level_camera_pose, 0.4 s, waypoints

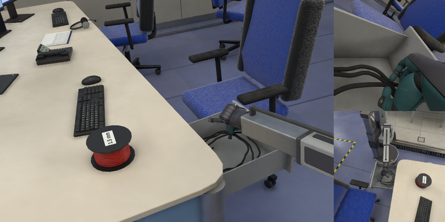R 216 948 1291, 2 100 6, 37 -7 93, 0, tips 20 33 104, 18 63 105, 7 32 70, -8 29 64, -17 31 57. Camera 1555, -5 52 85, 100 9 0
R554737573502600506537493593000t500500500i500500500m500500500r500500500l500500500

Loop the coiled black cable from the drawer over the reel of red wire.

R544705586501593536507464593000t501523484i506475480r500500499l501500501
